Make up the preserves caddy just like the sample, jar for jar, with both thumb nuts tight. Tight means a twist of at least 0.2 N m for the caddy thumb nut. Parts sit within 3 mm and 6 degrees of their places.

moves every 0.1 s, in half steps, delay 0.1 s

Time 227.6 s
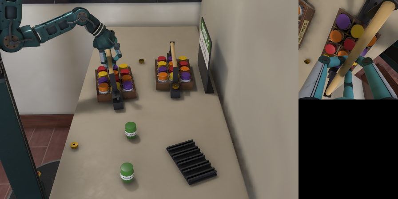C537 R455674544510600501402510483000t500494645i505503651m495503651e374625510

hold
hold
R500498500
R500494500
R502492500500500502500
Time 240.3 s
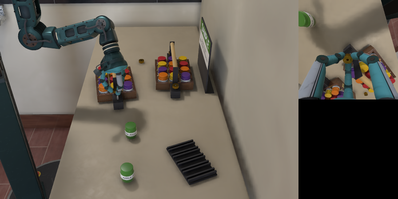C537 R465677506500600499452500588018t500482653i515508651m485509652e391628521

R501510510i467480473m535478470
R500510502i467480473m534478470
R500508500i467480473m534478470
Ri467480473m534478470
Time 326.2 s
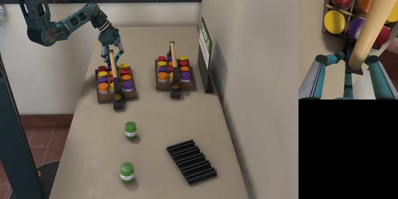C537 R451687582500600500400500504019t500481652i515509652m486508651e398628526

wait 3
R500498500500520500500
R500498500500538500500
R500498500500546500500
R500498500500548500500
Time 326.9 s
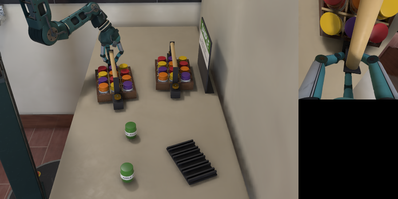C537 R451687582500600500401500517019t500481652i515509652m485508651e399628528

R500498500500546500500
R500498500500540500500
R500498500500524502500
R500498500500510502500
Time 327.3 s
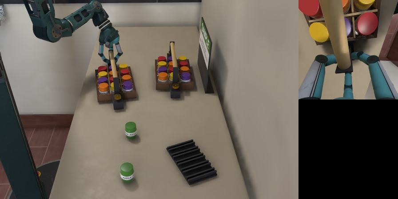C537 R451687582501600500412500548019t500481652i515509652m486508651e402627533

Rt500523487i473483481m525484481
Rt500526485i470481478m529482478
Rt500529482i467480474m532481474
Rt500530481i466479472m533480472
R500496498i467479472m533480472
Rt500528483i469480475m530481475
Rt500523487i474483481m525484481
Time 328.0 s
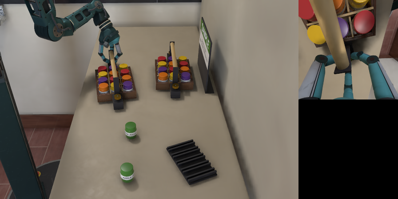C537 R451687582500600500414500552018t500481652i514508652m486508651e403627534

Rt500526485i471481478m528482478
Rt500529482i468480474m531480474
Rt500530481i467479472m533479472
Rt500516492i482488489m518488489
Rt500499500i500500501m500500501
Ri501500500m499500500
Rt500499500i501501500m499501500
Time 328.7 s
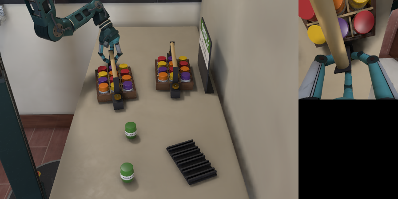C537 R451687582500600500414500552021t500479652i516509653m484509653e403627534

R500500498500484500500t500499500i501501499m499501499
R500500498500458500500t500498500i502501499m499501499
R500500498500438500500t500496500i503502499m497501499
R500502498500432500500t500498499
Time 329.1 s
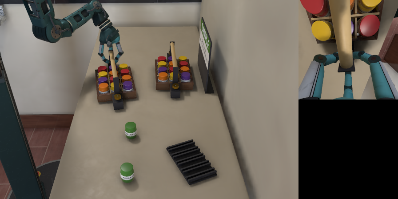C537 R451687582500600500406500534026t500477652i518510652m482510652e402627532

R500502498500448498500t500499500i503502500m497502500
R500500500502474498500
Ri502501501m498501501
hold
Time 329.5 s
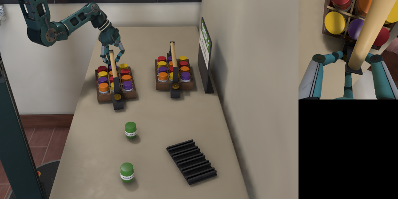C537 R452687581500600500400500503032t500476652i521512652m479512652e398628526

Rt500499500
hold
hold
R498502498
hold
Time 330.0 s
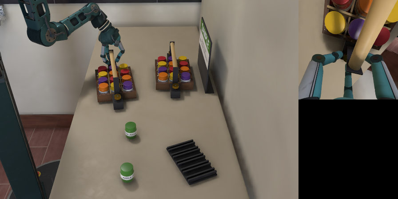C537 R452687581500600501400500504034t500475652i522513653m478512653e398628526

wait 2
Rt500505500i495497500m504497500
hold
Rm505497500
Rt500499500i495497500m505497500
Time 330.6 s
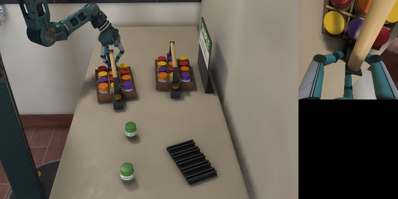C537 R451687581500600501400500504027t500478652i519511653m481511653e398628526

Rt500499500i495497500m501500500
Ri495497500
Rt500506498i493496496m509495496
Rt500516493i482489488m521488488
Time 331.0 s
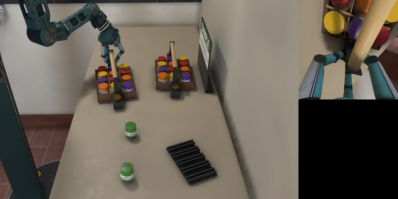C537 R451687581500600500400500504024t500477653i515509653m482510653e398628526

Rt500521490i476486483m526485483
Rt500522489i474485481m529483481
Rm528484481
Rt500524487i471483478m531482478
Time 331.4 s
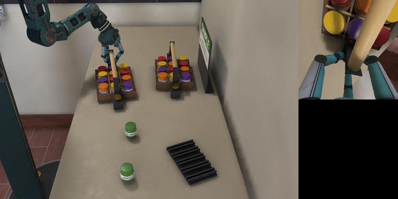C537 R451687581500600500400500504020t500480652i514508652m484509652e398628526

R500498500500504500500t500528483i466481472m535480472
R500498500500520500500t500530482i465480470m536479470
R502498500500536500500
R502498502500546500500
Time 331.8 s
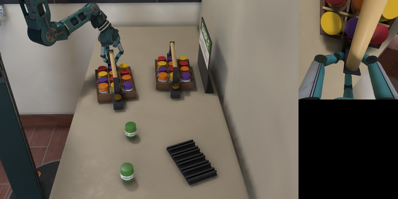C537 R451687581500600501401500513019t500480652i513508652m485509652e399628527

R502498502500548500500
R502498502500546502500
R502498500500542502500
R502498500500526500500
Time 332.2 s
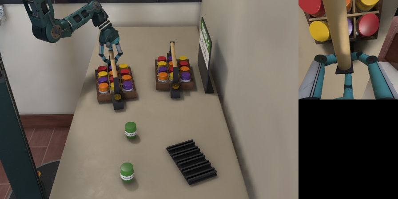C537 R451687582500600501411500545019t500480652i513508652m485509652e401627532

R500498500
hold
hold
hold
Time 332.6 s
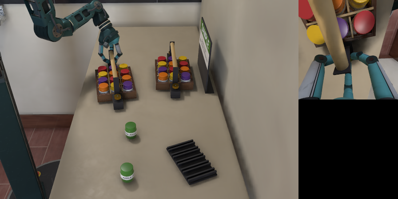C537 R451687582500600501414500551019t500480652i513508652m485509652e402627534

hold
R502496500
R502496500500502500500
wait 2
Rt500516492i481489488m521489488
R502494500t500499500i499500500m501500500
R502496500i501500500m499500500
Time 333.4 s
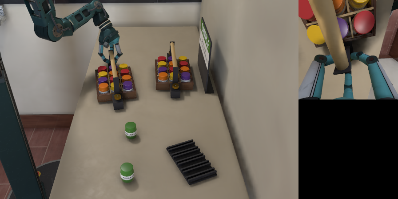C537 R451687582500600500414500551020t500479652i514508652m484509652e403627534

R500498500500496500500t500499500i501500500m499501500
R500500498500472500500t500498500i500500499m499501499
R500500498500446500500t500497500i501500499m498501499
R500500498500434500500t500497500i501501499m497501500
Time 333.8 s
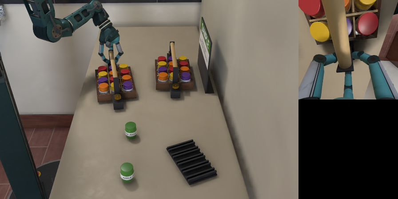C537 R452687582500600500408500539025t500477652i517510653m482510652e402627533

R500500498500438500500t500499500m498501500
R500500498500460500500t500501500
R500500500i500500499
Ri503502500m498501500
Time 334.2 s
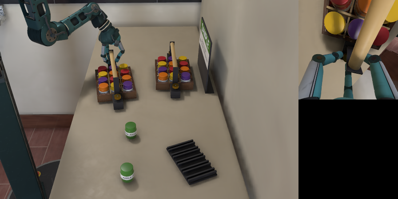C537 R452687581500600500400500504028t500476652i518510652m480511652e399628527

hold
hold
Rt500499500i502501500
hold
R498502498
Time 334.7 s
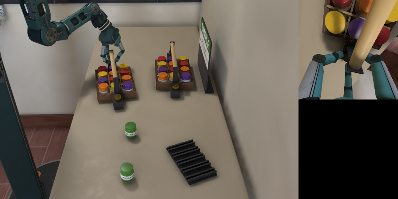C537 R452687582500600500400500504032t500476652i521512652m479512652e399628527

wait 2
Rt500499500
hold
Rt500504500i497498500m504498500
hold
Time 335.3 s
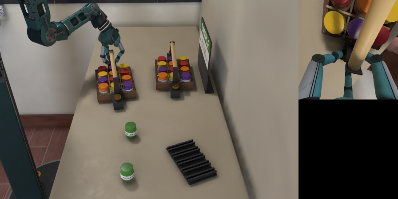C537 R451687581500600500400500504033t500475652i522513652m479512652e398628526

Ri497498500m504498500
Ri496498500m504498500
Rt500499500m504498500
Ri496498500m504498500
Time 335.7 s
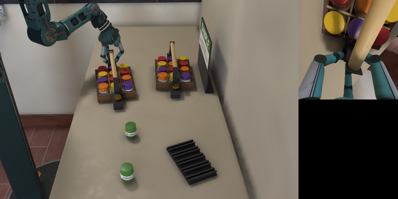C537 R451687581500600500400500504025t500478652i518511652m483510652e398628526

R500500500i496498500m499500500
Rt500506498i493496497m508495496
Rt500518492i480488487m522487486
Rt500523489i474485481m528484480
Rt500521489
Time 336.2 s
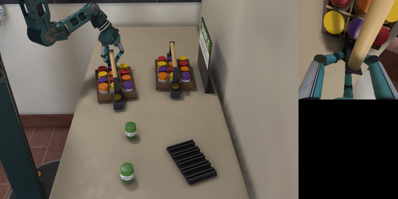C537 R451687581500600500400500504021t500479652i515509652m484509652e398628526

hold
Ri475486483
R502498502
hold
R502496502
Rt500522488i472484480m531483478
Rt500525486i469483476m534481474
R502498502500502500500t500528483i466481472m536480470
R502496502500514500500i466481472m536480470
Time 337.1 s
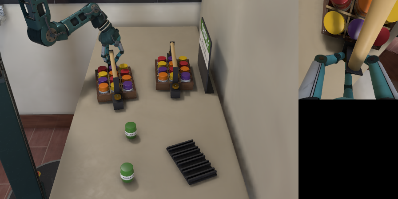C537 R451687581500600500400500504019t500481651i515508651m485509652e399628526

R502496502500528498500i466481472m536480470
R502496504500534498500i466481472m536480470
R504496502500536500500
R504496500500536500500
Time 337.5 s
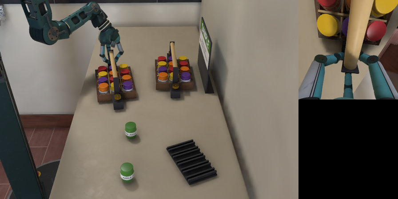C537 R451687582500600500403500523018t500480651i514508651m486508651e400628529

R504496498500532500500i467482473m534481472
R504496498500520500500
hold
hold
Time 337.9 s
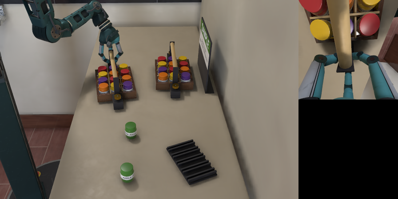C537 R451687582500600500408500540018t500480651i514508651m487508651e402627532

Rt500523488i474485482m527485481
R502496498t500508497i490495495m510495495
Rt500499500i501500500m499500500
R502498498500500500500t500499500
R502498498500482500500t500499499i501501499m499501499
R502500498500460500500t500498499i501501499m499501499
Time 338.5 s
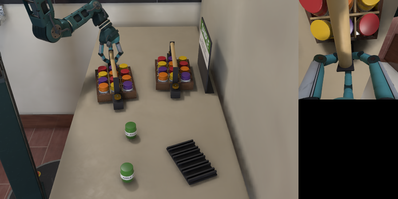C537 R451687582500600500408500540023t500478652i516509652m485509652e402627532

R502500498500450500500t500497499i501501499m498501499
R500500496500452500500t500498500
R500500498500470498500t500500501
Rt500502500
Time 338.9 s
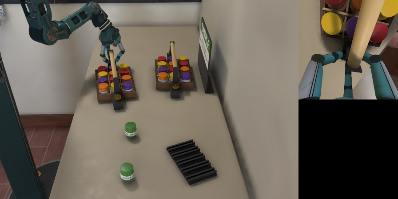C537 R452687582500600500400500509027t500475651i518511651m483510651e399628527

R500500500500498500500t500502500
hold
hold
hold
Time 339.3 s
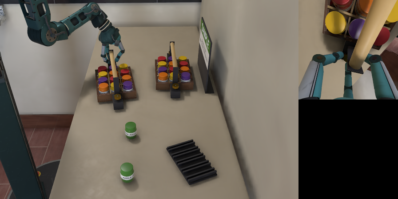C537 R452687582500600500400500504026t500477651i518511651m482510651e399628527

Rt500499501i502501501m497502501
R498502500
R498502500i503501501
Rt500499500m498501500
Rt500499500m498501500
Ri501501500
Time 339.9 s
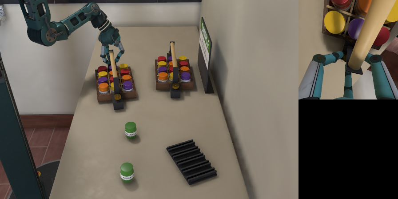C537 R451687582500600500400500504032t500476652i521512652m479512652e399628526

Rt500499500
Rt500504500i496498500m503498500
Ri497498500
Rt500504500i497498500
Rt500499500i496498500m503498500
Rt500499500m503498501
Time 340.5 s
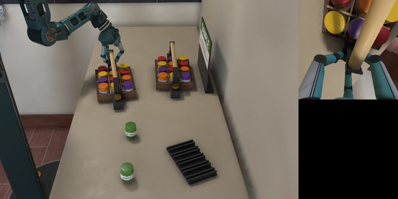C537 R452687581500600500400500504026t500478653i518510652m481511652e399628526

Ri496498501m503498501
Ri501500500m504498500
Rt500505498i494496497m506496497
Rt500516493i481489488m519489488
Rt500519491i477487485m522487485
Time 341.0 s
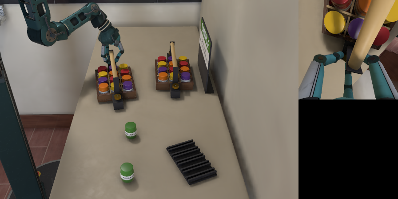C537 R451687582500600500400500504022t500478652i516509652m484509653e399628526

Rt500520490i475485483m525486483
Rt500520490i474485482m526485482
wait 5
R500496500
hold
hold
R500496500500514500500t500524486i469483477m531483476
R500496500500528500500t500522488i472485480m528485480
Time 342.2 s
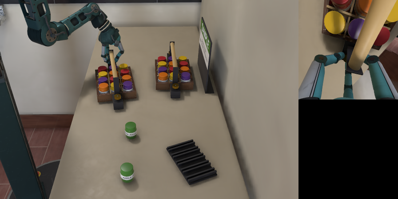C537 R451687581500600500400500504020t500480652i515509652m485509652e398628526

R500496502500534500500t500524486i470483477m531483476
R502496504502536500500t500526484i467482473m534481472
R502496504502536500500t500527483i466481471m536480470
R502496504500534500500t500527484i466481472
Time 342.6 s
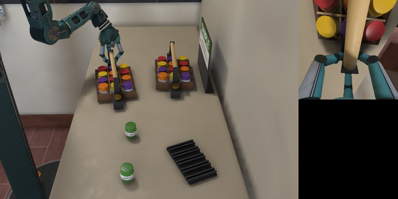C537 R451687581500600500403500526019t500481651i514508651m485509652e400628530

Ri466482472
R504496504500508498500i466482473m535480471
Ri466482472m535481471
Rt500528483i466482472
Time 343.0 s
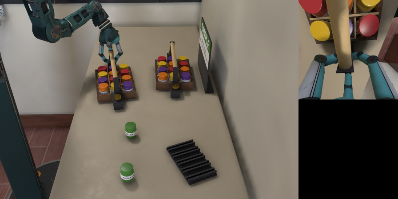C537 R451687582500600500408500540018t500480651i514508651m486508651e401627532

R504498500t500522488i473486481m527485480
R504496500t500508497i490495495m510494495
Rt500499500i501500500m499500500
Rt500499500
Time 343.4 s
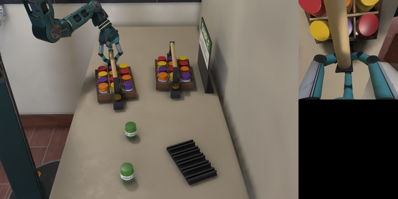C537 R451687582500600500409500541020t500479652i514508651m485508652e401627532

R504500500500498500500t500499500i501501500m499501500
R502500500500480502500t500498499i501500499m499501499
R502500500500458500500t500497500i501500499m498501499
R502500498500450500500t500498500
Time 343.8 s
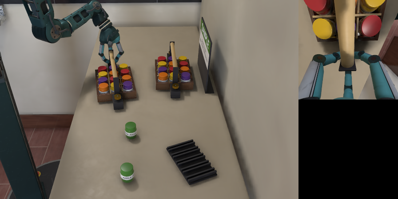C537 R452687582500600500405500531025t500477651i518510652m484510652e401627531

R500502496500452500500t500501500
R500500498500470500500t500502500
hold
hold
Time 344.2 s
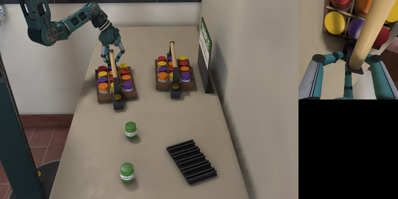C537 R452687582500600500400500504026t500477651i518510651m482511651e399628527

hold
Ri501500500m499500500
hold
R498502500
Rt500499501i502501501m498501501
R500502500500498500500t500498501i503502501m497502501
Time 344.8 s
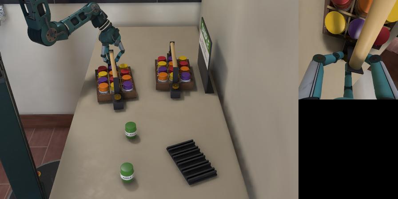C537 R452687582500600500400500504027t500477651i519511651m481511651e399628527

hold
hold
Rt500502500i498499500m502499500
Rt500504500i496498500m504498500
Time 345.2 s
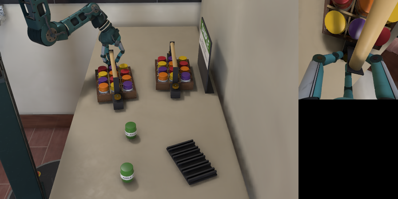C537 R452687582500600500400500503032t500476652i521512652m479512652e399628527

Rt500505500
Rt500504500i496498500m504498500
Rt500499500i496498500m504498500
Ri496498500m504498500
Rt500507497i493496496m507496496
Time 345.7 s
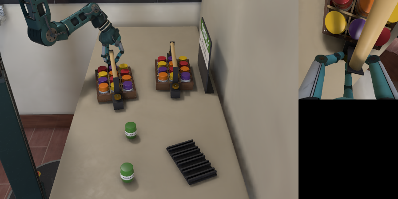C537 R452687582500600500400500503024t500479653i517510653m483510653e399628527

Rt500520491i479488486m521488486
Rt500530484i467481474m533481474
Rt500531481i465480470m535480471
Ri465480471
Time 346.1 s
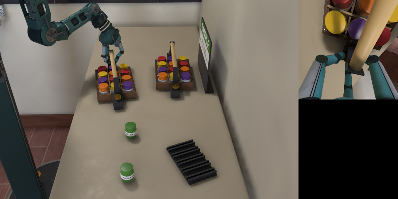C537 R452687582500600500400500503019t500482652i516509652m485509651e399628527

Rt500529482m534481473
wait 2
R498498498500516500500
R498498498500530500500
R498498498500536500500
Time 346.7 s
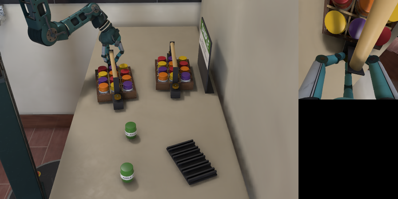C537 R452687582500600500400500507019t500482652i516509652m485508651e399628527

R498498500502536500500
R498498500502536500500m535481472
R500498504500534500500i466481472m535481472
R500498504500522500500i467482473m536481472
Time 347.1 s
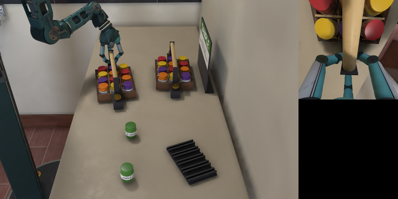C537 R452687581500600501405500532018t500483651i514508651m484509652e401628530

R501498506500510500500t500527483i467482473m536481472
Ri467482473m536481472
Ri466483473m536481472
Rt500521488i473486481m529485480
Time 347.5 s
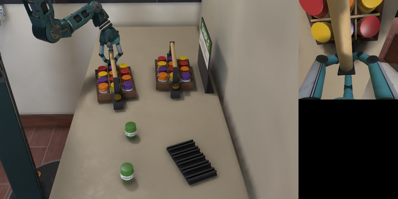C537 R452687581500600500408500540018t500483651i514508651m483510652e401627532

Rt500508497i490495495m511494495
R499496506t500499500i501500500m500500501
Rt500499500m499500500
R500494504t500499499i501501499m499501499
R502488502t500499499i501500499m498501499
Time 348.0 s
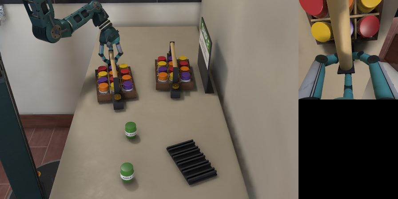C537 R452687581500600500409500540023t500480652i516509652m482510653e402627532

R502480502t500495500i505503500m495503500
R502472500t500491500i509505500m493504500
R500468500t500493501i508504501
R500460500t500496501
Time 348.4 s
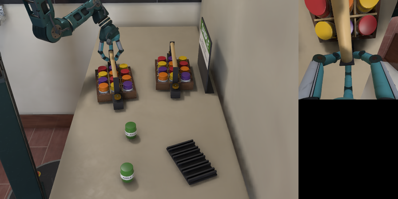C537 R452683582500600500409500541033t500475652i521512652m478513652e402627532

R502450502500496500500m499501501
R509430507500486500500t500499500
R515414513500474500500
R518420520498460502500
